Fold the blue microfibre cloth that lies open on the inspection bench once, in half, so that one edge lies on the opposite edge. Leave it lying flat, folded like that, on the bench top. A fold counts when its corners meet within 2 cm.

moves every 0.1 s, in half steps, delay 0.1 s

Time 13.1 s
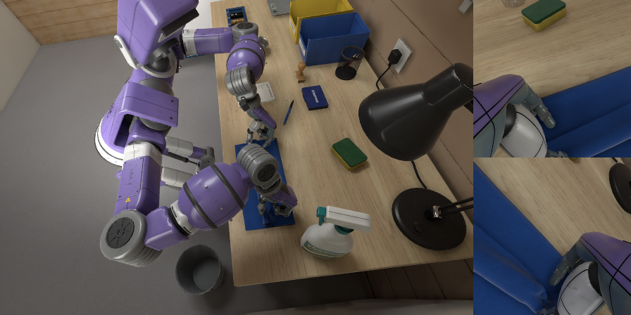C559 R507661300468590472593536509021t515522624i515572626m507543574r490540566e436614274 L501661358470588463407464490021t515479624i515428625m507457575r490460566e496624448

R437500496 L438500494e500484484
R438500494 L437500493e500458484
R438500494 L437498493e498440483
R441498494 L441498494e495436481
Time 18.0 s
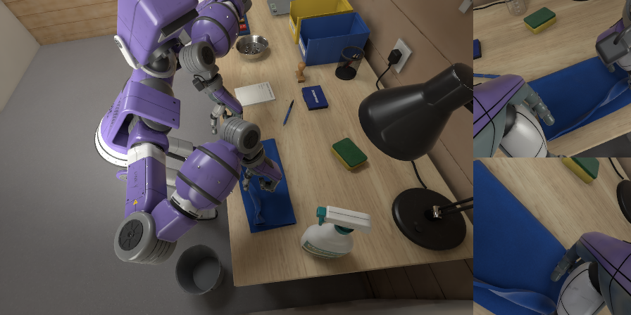C559 R500657317468590472593536509032t515514624i515579626m507543574r490540566e442619274 L478640357470588463407464490027t515483624i515424625m507457575r490460566e489588445

R472516496
R466506488e443450498
R463500476e429442503
R463498466e426444510
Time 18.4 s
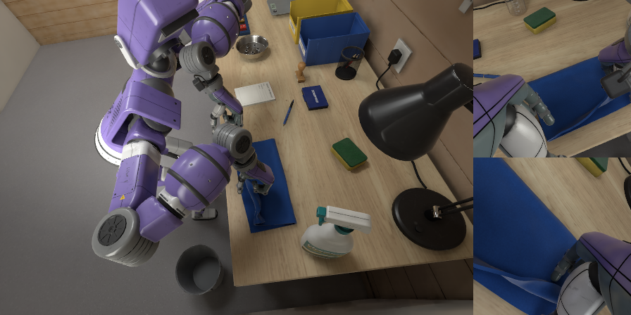C559 R495661316468590472593536509032t515514624i515579626m507543574r490540566e434611274 L478640357470588463407464490027t515483624i515424625m507457575r490460566e489588445

R470498454
R478500450
R486500443
R490500441
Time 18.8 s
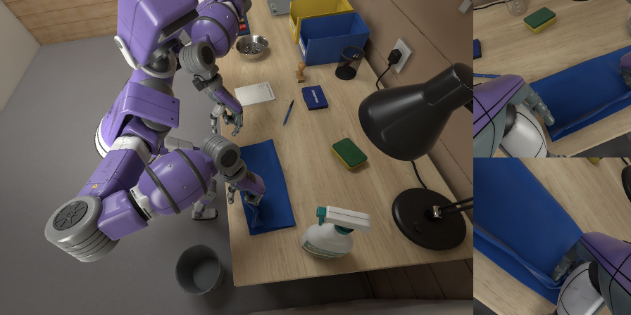C559 R489661308468591472593536509032t515514624i515579626m507543574r490540566e420601276 L477640357470588463407464490027t515483624i515424625m507457575r490460566e489589445

R489500443
R485500448
R477500459
R469498468
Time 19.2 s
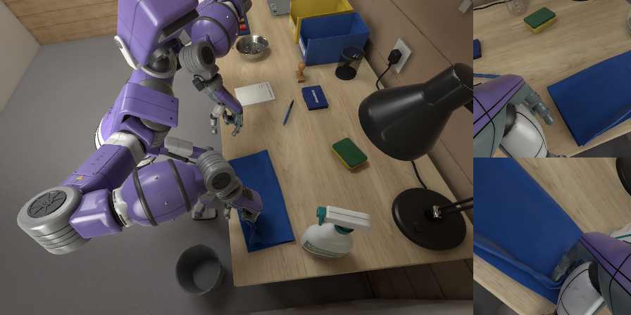C559 R486661296468591473593536510032t515514624i515579626m507543574r490540566e411596279 L478640357470588463407464490027t515483624i515424625m507457575r490460566e489589445

R466498481
R469494488
R477480494
R490466500
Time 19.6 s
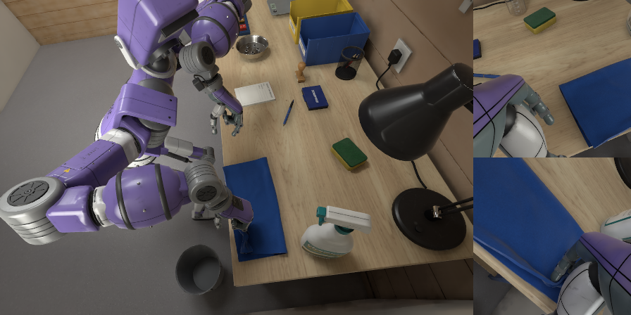C559 R480660291468591472593536510032t515514624i515579626m507543574r490540566e402593283 L478640357470588463407464490027t515483624i515424625m507457575r490460566e489589445

R511458506
R530460511
R525474510
hold
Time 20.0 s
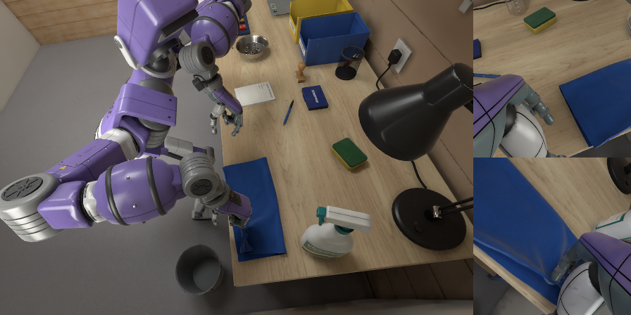C559 R481653292468591472593536509032t515514624i515579626m507543574r490540566e403592283 L477640357470588463407464490027t515483624i515424625m507457575r490460566e489589445

R500498500
hold
hold
R507502501501500496500t500503500i500497500 L515508481496502499500e497492495
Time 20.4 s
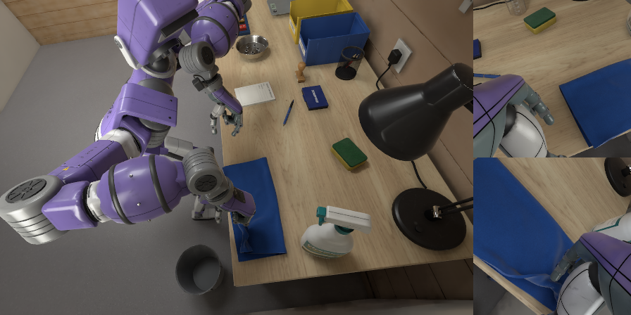C559 R482651293468591472593536509032t515514624i515579626m507543574r490540566e404592282 L477640357470588463407464490027t515483624i515424625m507457575r490460566e489589445

R512502501501500493500t500504500i500496500r500500499e498510496 L529518460490502500500e498494486
R512502501500500490500t501510499i501491499m500500498r500500498 L542526437487502500500e504512470
R512502501500500490500t500502500i500497500m500501500r500500499 L548534423487502500500e509530453
R512500501502500491500t500499500i500501500r500500501 L551544416488504499500
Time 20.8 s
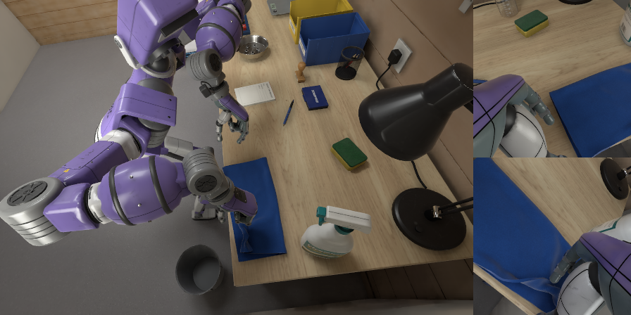C559 R484652293472592473594532510025t515519624i515575625m507543574r490540565e404594282 L483643349470586458407464493027t515483624i515424625m507457575r490460566e489589441

R513502500502500491500r500500501 L553552414488502499500e513562442
R514502501500500490500 L548558420488502499500
R513502503500500490500i500501500 L538560433488502499500
R513502503502500491500 L526552451491502498500
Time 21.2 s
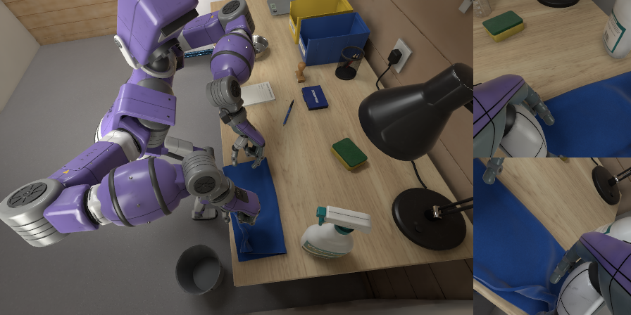C559 R487652293478594473596525510027t515518624i515576625m507544574r490540566e403594282 L493652332469583453407464498027t515483624i515424625m507457575r490460566e491600430

R512502501502500491500 L515542468e503544477
R513502503500500490500 L508530483e504538488
R512502501500500490500 L502518497e503532500
R513502503502500491500 L503508510e505520509
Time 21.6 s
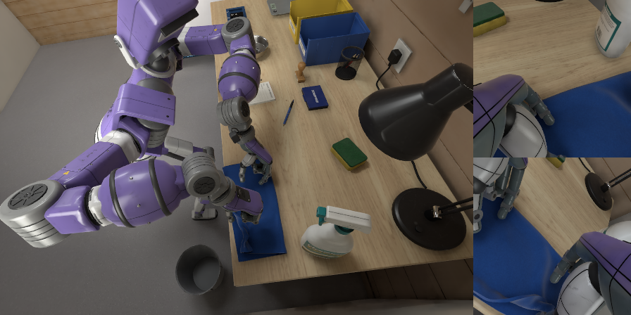C559 R490652294484595474598519510027t515518624i515576625m507544574r490540566e403595281 L497661325469581451407464501027t515483624i515424625m507457575r490460566e492609424

R512502501502500491500 L508504519e508516522
R513500503500500490500 L515500532e511514531
R512502501500500490500 L519502540e511506544
R514500501500500490500 L521498547
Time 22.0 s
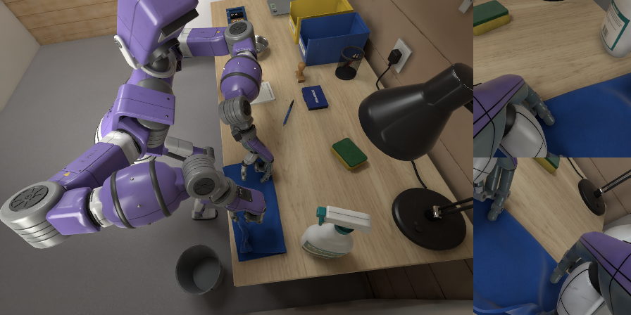C559 R493653294490596475599513510027t515518624i515576625m507544574r490540566e402597281 L498663328469581450407464500027t515483624i515424625m507457575r490460566e493613428

R513502503502500491500e497508498 L518500548
R512504501502500491500 L520502546
R512502501500500490500 L519500543
R512500501500500490500 L515498532
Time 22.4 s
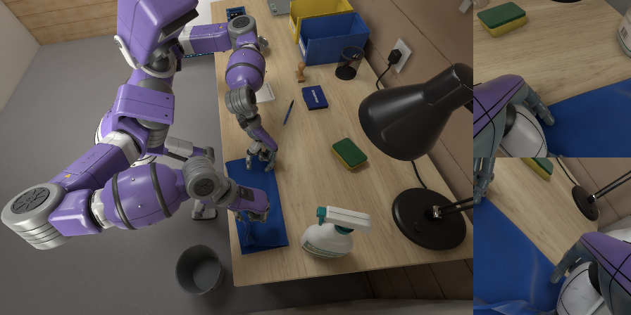C559 R496654294497597476599506510027t515518624i515576625m507544574r490540566e402598281 L502663338469581450407464500027t515483624i515424625m507457575r490460566e495613438

R512502501501500493500 L510502523
R507502501499498494500 L504500511
hold
R500500500
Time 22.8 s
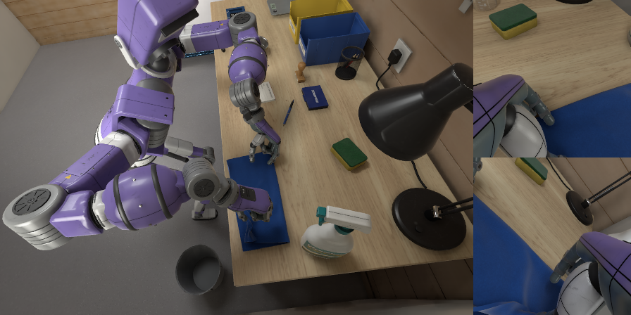C559 R498654295502597476599500510027t515518624i515576625m507544574r490540566e402598281 L505662343469581450407464500027t515483624i515424625m507457575r490460566e496614443

hold
R500500497t500501500i500499500
R494502482498502499500 L500502500
R487504464495504496500 L500504500
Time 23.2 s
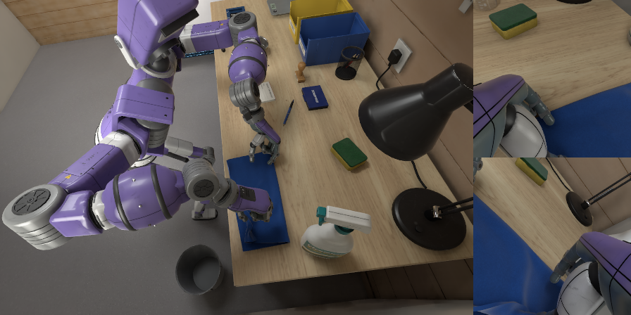C559 R498654294503597476599500511027t515518624i515576625m507544574r490540566e402598281 L504662343469581450407464500027t515483624i515424625m507457575r490460566e496614443

R482512455492504497500t500505499i500495499
R484520459492504497500t499500500i500499500
R488528470494504495500
R495530483495504496500t500498501
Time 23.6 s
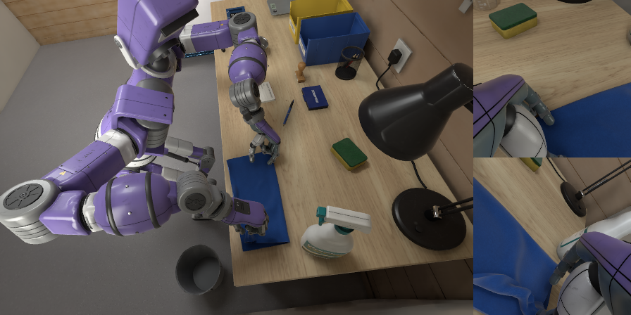C559 R495657286504596471600498508023t515520624i515573625m507544574r490540566e397597283 L505663343469581450407464500027t515483624i515424625m507457575r490460566e496614443

R498528493
R498522499t500503500i500498500
R497514500t500504499i500496499 Li499500501
R494504501t501509499i501491499m500499498r500500498
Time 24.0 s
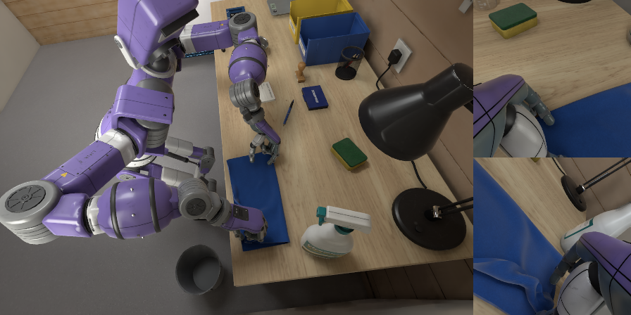C559 R494662284505595469600497506024t515520625i515573625m507544574r490540566e396598283 L505663343469581450407464500027t515483624i515424625m507457575r490460566e496614443

R494500501t500503500i500497500m500499500r501500500
R494498501t500503500i500497500r500500499
R494500498t499499501i499501501r500500501
R494500498t500501500i500499500 Li500499499
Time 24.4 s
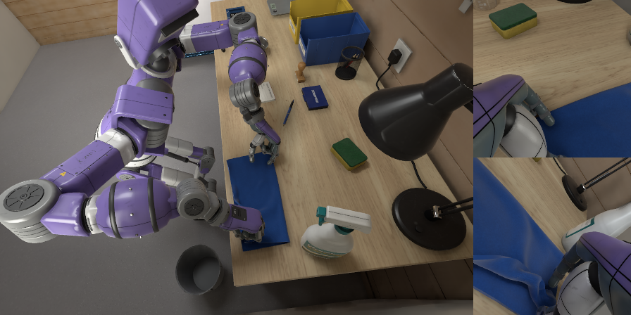C559 R493662284505595469600497506015t515525624i516568625m507543574r490540565e395598284 L505663343469581450407464500027t515483624i515424626m507457575r490460566e496614443

R494500498t500507499i500494499m500501499r500500499
R494500501t500505500i500496500m500501501r500500501
R493500499t500504500i500497500
Rt500502501i500498501r500500501
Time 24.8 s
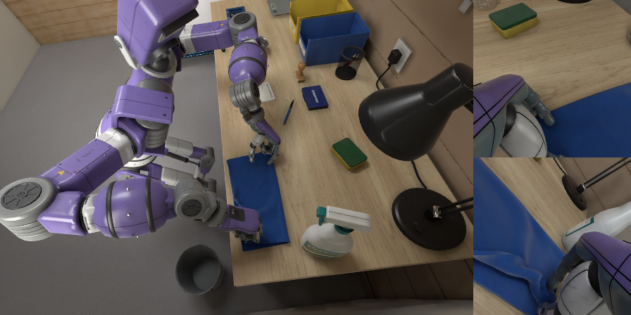C559 R492662284505595469600497507009t515530624i515564625m507544574r490540566e394598284 L504663343469581450407464500027t515483624i515424625m507457575r490460566e496614443

R494500498t500503500i500496500
Rt500504500i500496500
Rt499505500i500495500
R500498500t500504500i501495500
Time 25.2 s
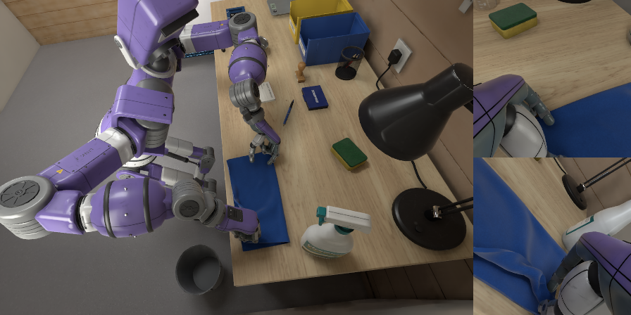C559 R491662284505595469600497506004t515533624i515561625m507544574r490540566e393597285 L504663343469581450407464500027t515483624i515424625m507457575r490460566e496614443

R498492499t500505500i501495500e494504501
R498484499t500505500i501494500
R502476501t500505500i500495500
R503472502t500506500i501494500 Li500499501
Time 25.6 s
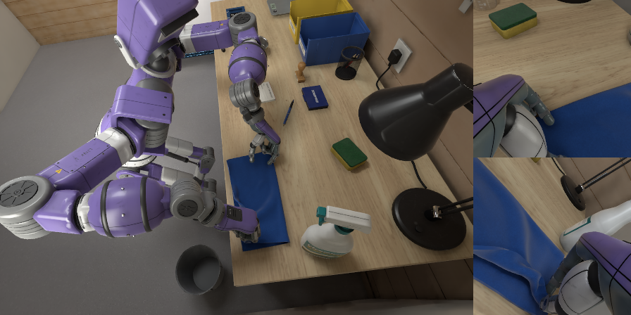C559 R491660284505595470600497506000t515538625i516556626m507544575r490540566e392597285 L504663343469581450407464500027t515483624i515424625m507457575r490460566e496614443

R503480502t500508499i501493498
Ri501492498
Rt500507498
Rt501514495i502487496m500500498r500500498
Rt502520492i504481492m500500497r500500497
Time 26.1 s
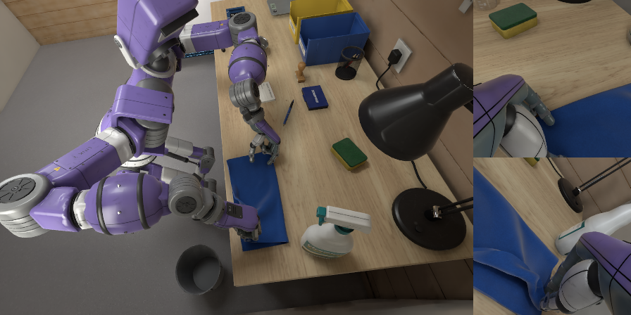C559 R491657284505595470600497506000t515538626i516554626m507544574r490540566e392596286 L504663343469581450407464500027t515483624i515424626m507457575r490460566e496614443

Rt502522491i504479491m500500497r500500497 Li499499499
Rt503526490i505476490m500500497r500500497 L500500500
Rt503531486i506470485m500500497r500500497 L502490501500506497500
Rt503532485i506469484m500500497r500500497 L498480503499512494500i500498500e499482512
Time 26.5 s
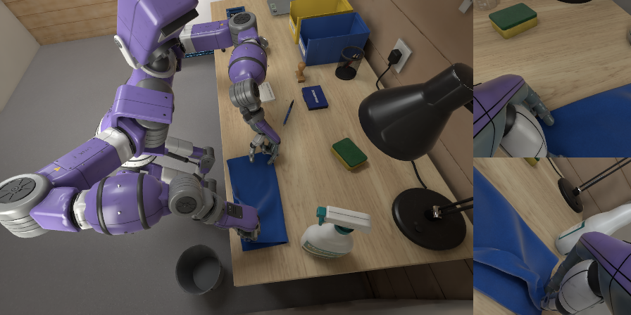C559 R491657284505595470600497506000t515538626i516553626m507544571r490540562e392596286 L504663343469581450406465501027t515483624i515424625m507457575r490460566e496614443

Rm500500497r500500497 L482470506498516493500i500499500
Rm500500497r500501497 L461468507498518493500i501500500
Ri506469484m500500497r500501497 L438476507498518493500i500501500
Rm500500497 L421486506501518493500
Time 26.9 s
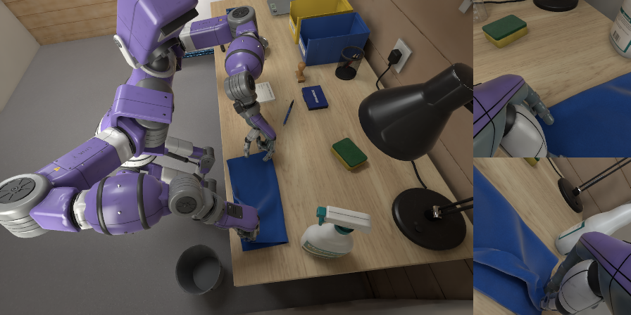C559 R491657284505595470600497506000t515538625i517553626m507544567r490541558e392596286 L499657344467582453406469512028t515483624i515423625m507457575r490460566e495610446

Rm500500497r500501498 L413498503501518493500e498488496
L412508502499516494500e497488488
Rm500501498r500501499 L423518501500510497500
Rr500501500 L440522501
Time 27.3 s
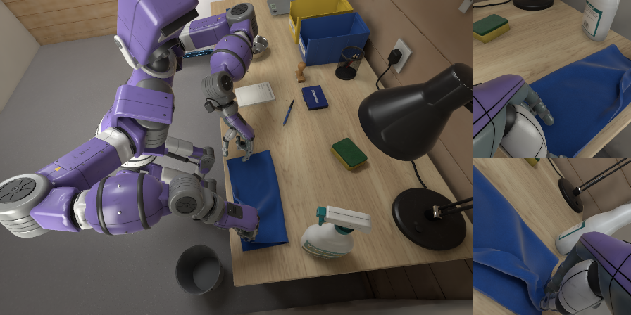C559 R491657284505595470600497507000t515538625i516553626m507544563r490542556e392596286 L482657345466584457406474522028t515483624i515423625m507457575r490460566e495608445

L463526499500502500500
L481526498
R500502497 L493524499
R501504493 L497520500
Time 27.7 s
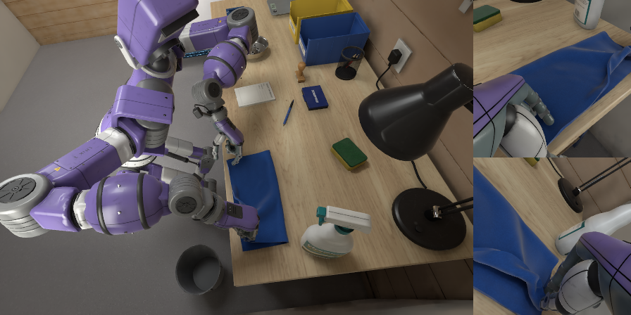C559 R491657284505595470600497506000t515538625i516553626m507545563r490543556e392596286 L475662345466584457406474524028t515483624i515423625m507457575r490460566e495610442

R501508483
R501510476
R502512471
R503510474 Li500500501
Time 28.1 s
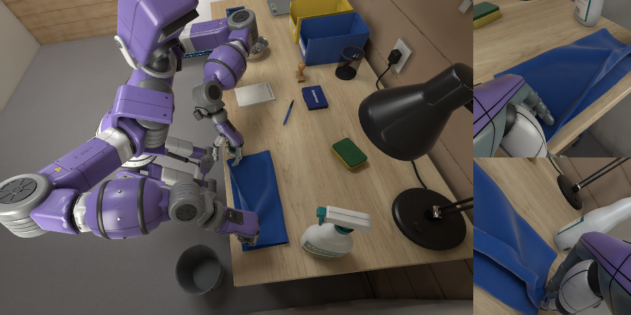C559 R492658280505595470600497506000t515538625i516553626m507545563r490543556e392596286 L475664345466584457406475524028t515483624i515424625m507457575r490460566e495611442

R503508477
R502506478
R502504481
R501502486
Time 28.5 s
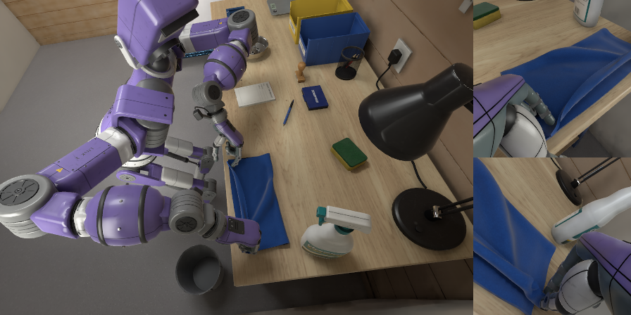C559 R492660276505595470600497507000t515538625i517553626m507545563r490543556e393596285 L475664345466584457406475524028t515483624i516424626m507457575r490460566e495611442

hold
L500504503i499500499
hold
hold
Li498501500
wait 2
R501498506
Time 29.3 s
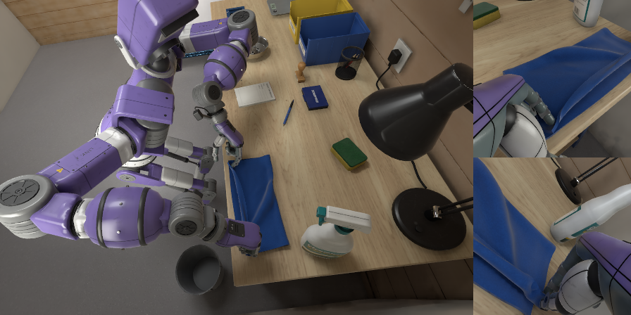C559 R492660275505595470600497507000t515538625i517553626m507545563r490543556e393596285 L475664345466583456406475524028t515483624i516423625m507457575r490460566e495611442

R500498513 L500502503
R498496516 L500492503
R497496513 L504480501
R500498510 L515466491
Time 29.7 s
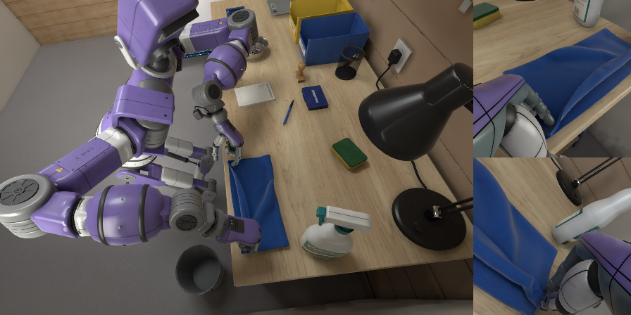C559 R492660277505595470600497506000t515538625i517553626m507545563r490543556e393596286 L475663345466584457406474524028t515483624i515424625m507457575r490460566e495611442

R501500506 L527456478e495476491
L549464457i501500500e495480478
Re498506499 L568474439
L581494426
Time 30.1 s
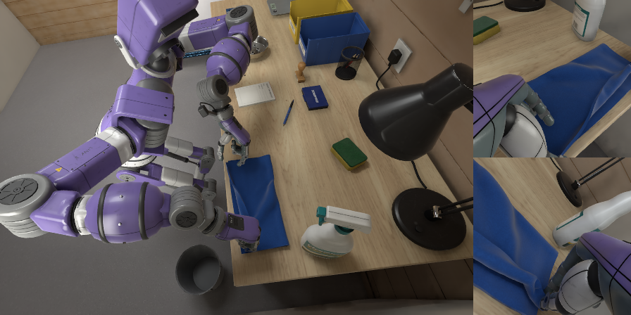C559 R492660278505595469600497506000t515538625i516553626m507545563r490543556e393596286 L482655339466584457406474524027t515483624i515424625m507457575r490460566e495607440

L586506423
L583516428
L574524436
L554532451e488522450
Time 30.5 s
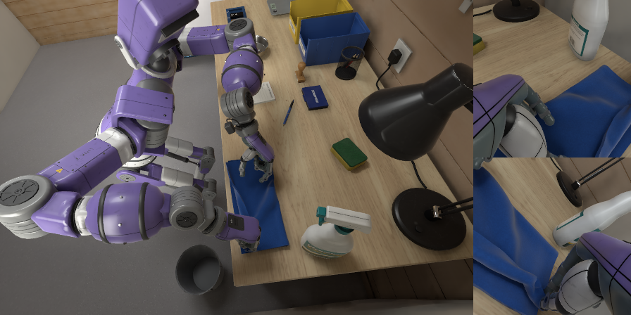C559 R492660278505595469600497506000t515538625i516553626m507545563r490543556e393597286 L499657324465584458407473524027t515483624i515424625m507457575r490460566e493611428

R500500500500500497500 L532534469
R496502499500508487500 L514530486
R490502500500514477500 L505524497
R481506498501514473500t504533485 L498512499
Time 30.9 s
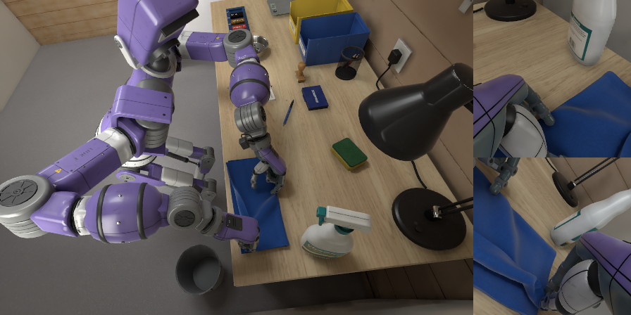C559 R492660278509595469600491503000t515538625i516553626m507545563r490543556e391598286 L505663319466584457407474524027t515483624i515424625m507457575r490460566e491615421

R476512499501510473500
R477514497499506482500 Li500499500
R480512497 L500502500
hold
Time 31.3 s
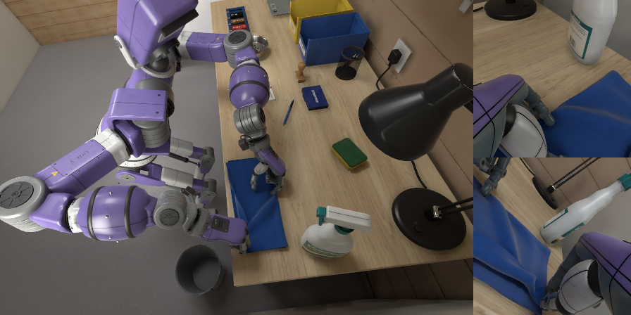C559 R488662277522592468597475497000t515539625i516553626m507545563r490543556e381606290 L505664318466584457406474524027t515483624i515424625m507457575r490460566e492616421

R496502499
hold
Li499498500
hold
R498500499 L500504500
R498498496 L500508500
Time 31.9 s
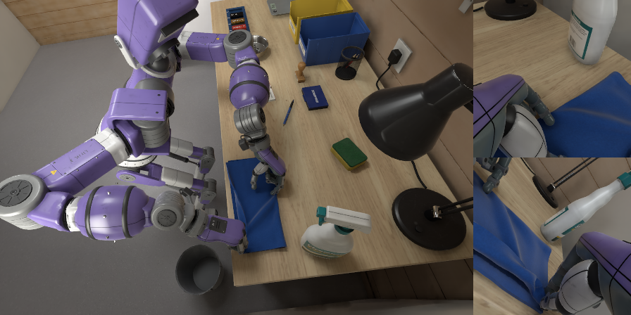C559 R487662277522592468597476497000t515539625i516553626m507545563r490543556e380606291 L505664319466584457406474524027t515483624i515424625m507457575r490460566e492616421

R496496492
R496496489 L500506500i499498501
R494496488 Li499497501
R496496486
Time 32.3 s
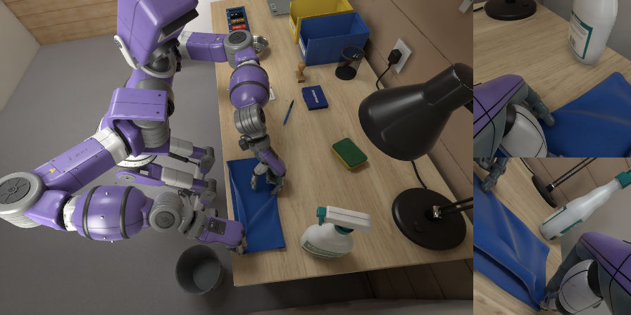C559 R486662276522592468597476497000t515539625i516553626m507545563r490543556e379604292 L505664319466584457406475524027t515483624i515425625m507457575r490460566e492616421

R494496488
R495498491 Li499496500
hold
R500500497
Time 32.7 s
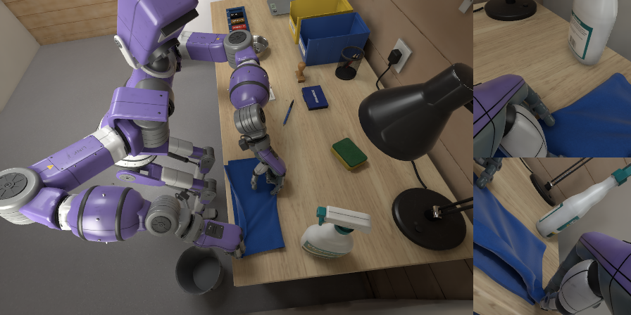C559 R485661274522592468597476497000t515539625i516553626m507545563r490543556e379602293 L505664319467584456406475524027t515483624i515425626m507457575r490460566e492616421

Li498495500
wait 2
R507500508
R510500516 L500504500
R512494517 L500492500i499495501
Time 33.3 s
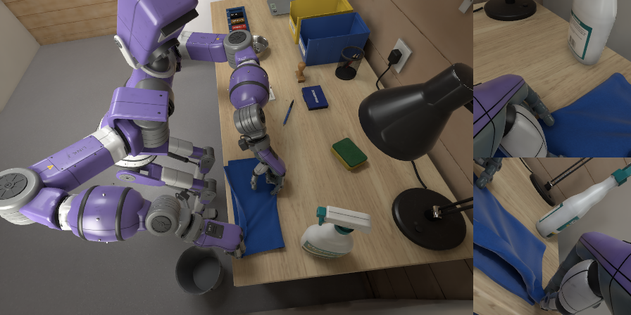C559 R485661275522592468597476497000t515539625i516553626m507545563r490543556e379602293 L505664318467584456406475524027t515483624i515424625m507457575r490460566e492616421

R509488515 L498476503
R507482511 L481462518
R507480508 L462456536i500500499
R505474507e502492501 L438464556i501503499e511462554
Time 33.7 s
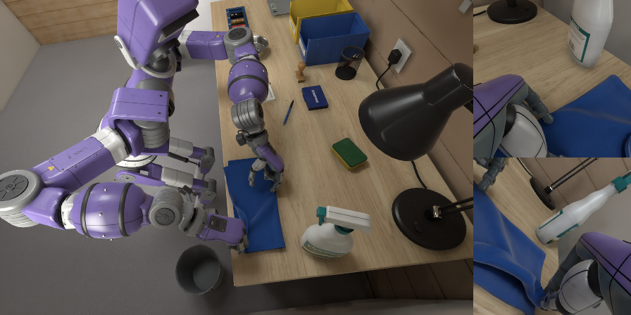C559 R487658277522592468597476497000t515539625i516553626m507545563r490543556e380602292 L503659321466584457406474524030t515483624i514420626m507457575r490460566e492614422

R508470506 L422478566i501503499
R511468509 L413494571i501502500
R514470511 L418508565
R519472512500498500500 L432522554i500501500
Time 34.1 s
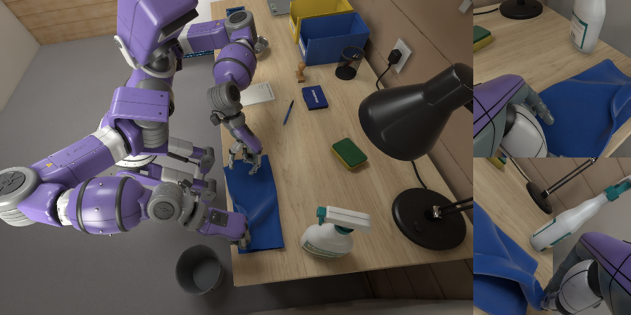C559 R489652279522592468597476497000t515539625i516553626m507545563r490543556e381600292 L487655334467584456406475523028t515483624i515423625m507457575r490460566e494608434

R523472513499496502500 L448532540
R535468520498490503500 L466534527e504508511
R546466529496486502500 L484528513e502506504
R552472534495484503500 L496522505
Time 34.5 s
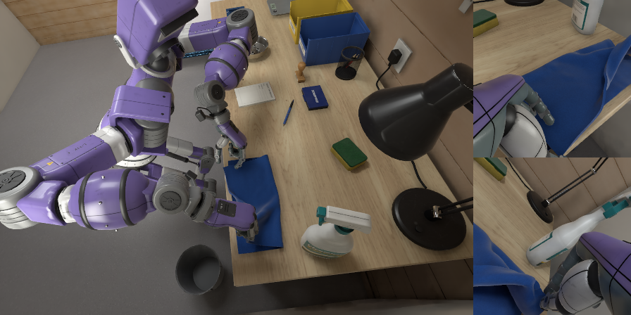C559 R495646282522592468597477502000t515539625i516553626m507545563r490543556e386596290 L477661341466584457406475524028t515483624i515424625m507457575r490460566e495609439

R553480537493480505500 L499516502
R554488538493476505500
R554496538492472507500e563508468 L500504500
R559506539492468507500
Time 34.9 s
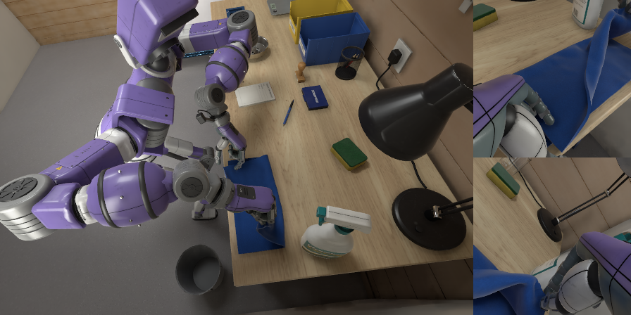C559 R506642290524592467597481517000t515539625i516553626m507545563r490543556e397594284 L477664342466584457406474524028t515483624i515424625m507457575r490460566e495610439

R560512540492468507500
R554518535492472507500 Li500500501
R542520528493478505500e556494491
R534524524496480505500e548448510
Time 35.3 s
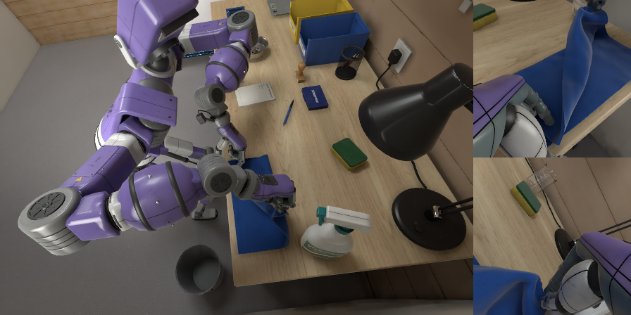C559 R517645298525591467592488538000t515539625i516553626m507545563r490543556e411598278 L477664342466584457406474524028t515483624i515424625m507457575r490460566e495611439

R531524522496480505500e551402535
R530528521493480505500e565374559
R528534519493478505500e585366583
R528536519495478503500e606370604
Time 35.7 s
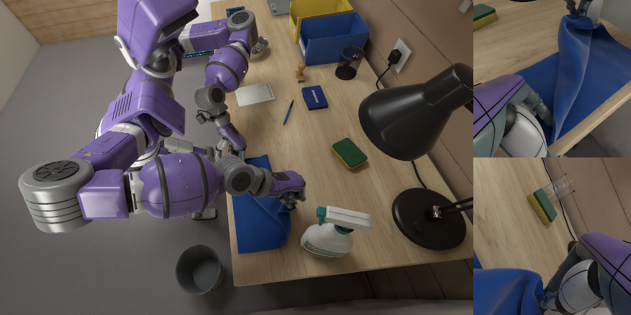C559 R523650302526591467586493550000t515539625i516553626m507545563r490543556e423581284 L477664342466584457406474524027t515483624i515424626m507457575r490460566e495611439

R526538518495474503500e630390626 Li499499499
R520544520495468509500e615442593
R516536512496478505500
R505530507
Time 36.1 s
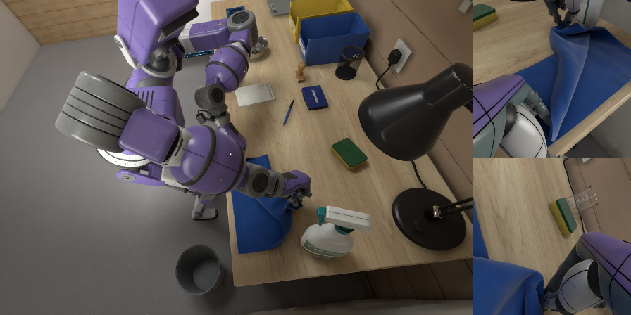C559 R528658306528591468575500566000t516539625i516553626m507545563r490543556e446560306 L477664342466584457406474524027t515483624i515424625m507457575r490460566e495611439

R503516500
L498500499
hold
L500500500i500499501
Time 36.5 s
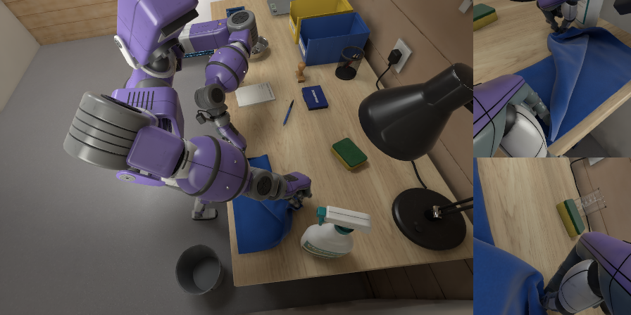C559 R529661306529591469575499567000t516539625i516553626m507545563r490543556e447564301 L477664341466584457406474524028t515483624i514424625m507457575r490460566e495611439

hold
Li501499501
hold
hold
R500508500499496504500e518492516
